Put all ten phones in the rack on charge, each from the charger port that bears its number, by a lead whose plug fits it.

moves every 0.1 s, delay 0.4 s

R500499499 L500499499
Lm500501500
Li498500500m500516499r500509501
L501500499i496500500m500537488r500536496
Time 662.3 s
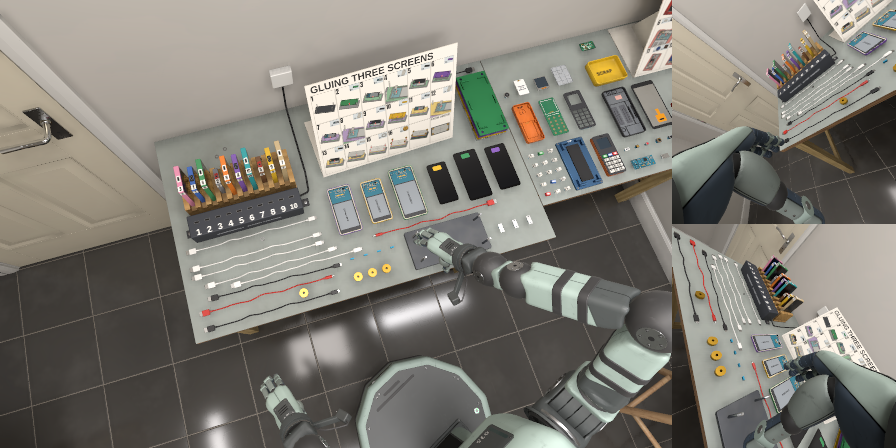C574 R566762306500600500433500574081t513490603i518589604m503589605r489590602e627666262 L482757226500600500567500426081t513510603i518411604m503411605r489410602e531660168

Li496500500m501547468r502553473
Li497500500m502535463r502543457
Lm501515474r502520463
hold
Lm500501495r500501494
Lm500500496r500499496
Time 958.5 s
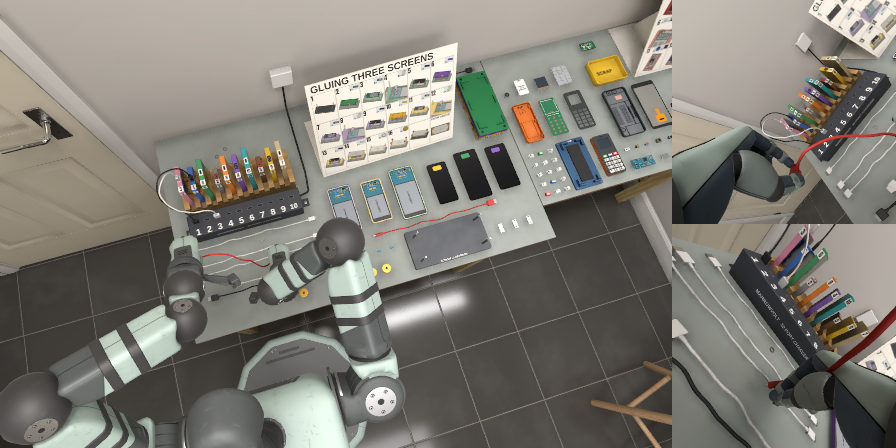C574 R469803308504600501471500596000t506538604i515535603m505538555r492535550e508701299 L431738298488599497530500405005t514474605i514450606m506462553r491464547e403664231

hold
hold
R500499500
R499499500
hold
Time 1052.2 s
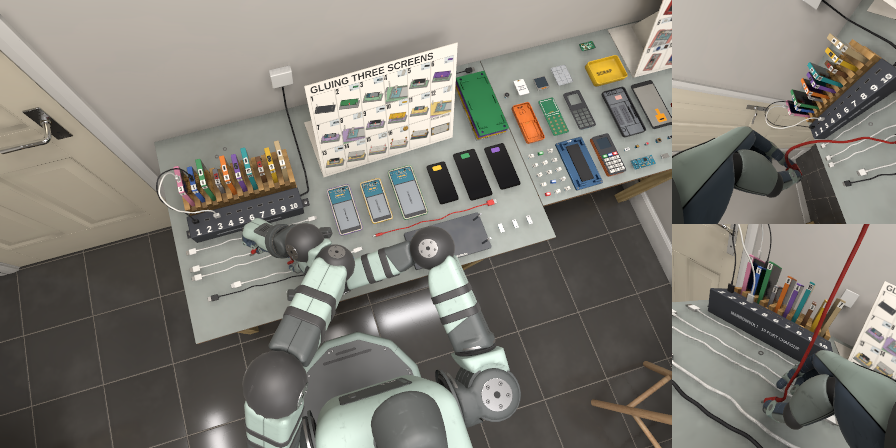C574 R477803309456590499477490597010t513523604i513556605m505536563r492534555e557725302 L464735304470591471570500429000t513468604i514454605m506462552r492464547e484667239

hold
hold
hold
hold
hold
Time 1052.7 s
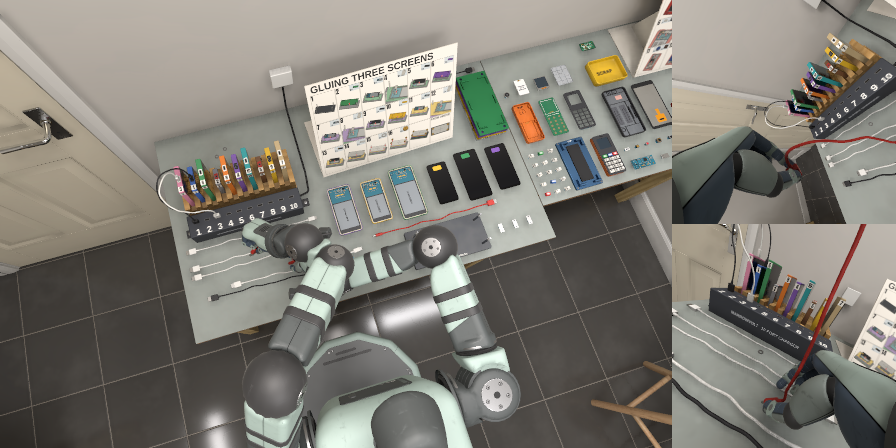C574 R477803309456590497476491597010t513523604i513556605m505536563r492534555e558724302 L464735304470591471570500429000t513468604i514454605m506462552r492464547e484667239

hold
hold
hold
hold
hold
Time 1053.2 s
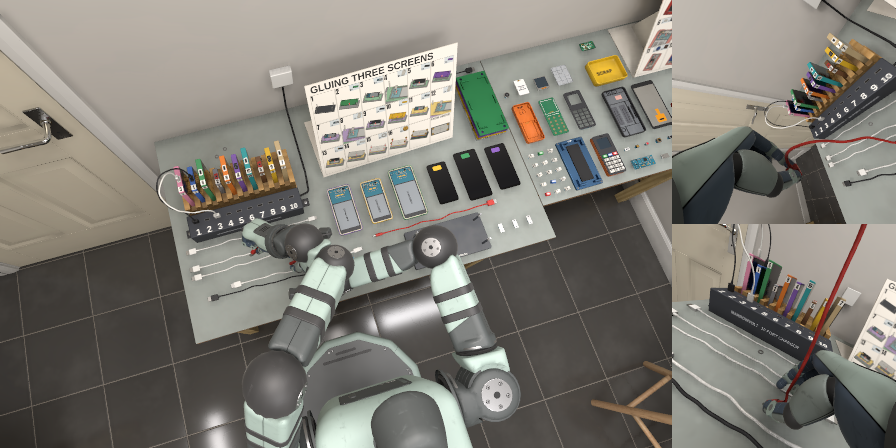C574 R477803309456590497476491597010t513523604i513556605m505536563r492534555e558724302 L464735304470591471570500429000t513468604i514454605m506462552r492464547e484667239

R500499499500500499500
R500499499500500498500
R500499499501500496500
R500499499502500495500
R500498499502500494500
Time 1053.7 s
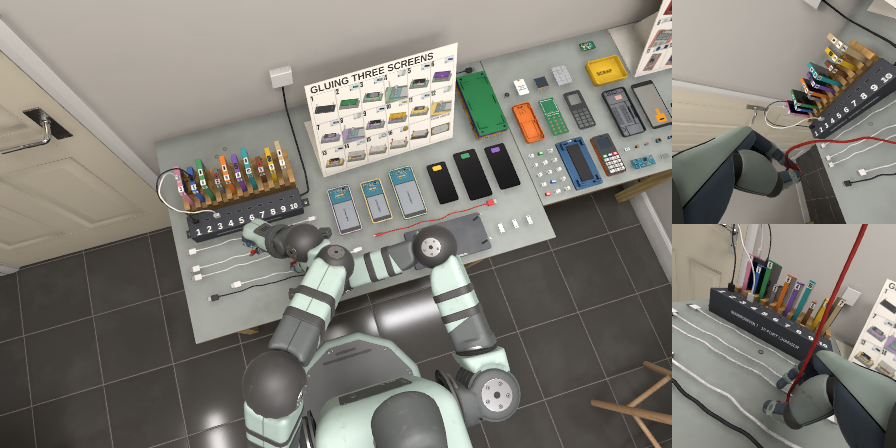C574 R477803309456590497476492597010t513523604i513556605m505536563r492534555e558724302 L464735304470591471570500429000t513468604i514454605m506462552r492464547e484667239

R500498498502500494500
R499498498502500494500
R499498499502500493500
R499498499502500493500
R500499498502500494500
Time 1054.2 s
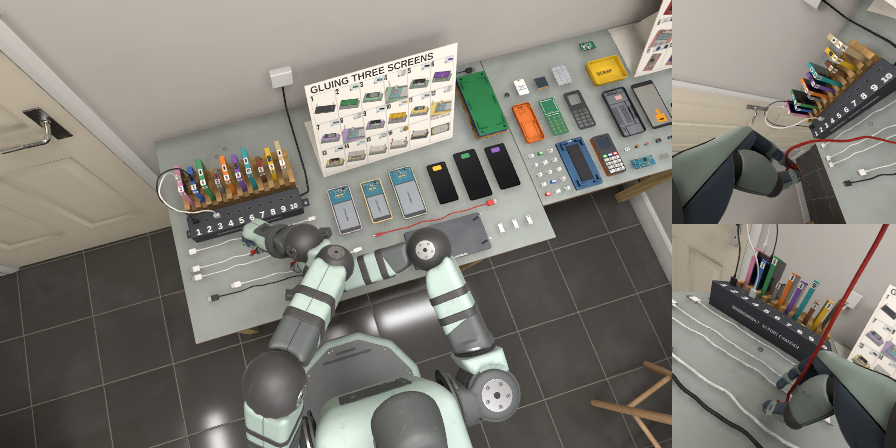C574 R477803309463593499475491597010t513523604i513556605m505536563r492534555e555723301 L464735304470591471570500429000t513468604i514454605m506462552r492464547e484667239

R500499498502500494500
R500499499502500494500
R499499499501500496500 Lt504475488i504521489
R500499499501500497500
R500499499
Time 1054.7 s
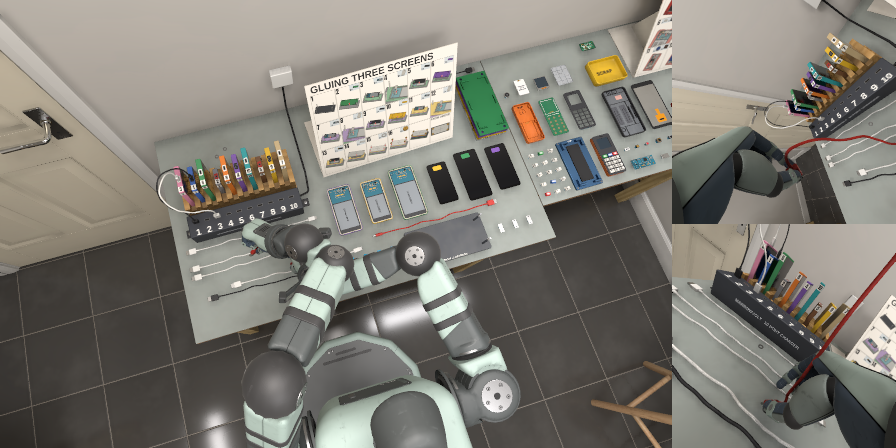C574 R477803309474597502474491596010t513523604i513556605m505536563r492534555e549722298 L464735304471591471570500429000t513468604i514454605m506462552r492464547e484667239

hold
hold
hold
hold
hold
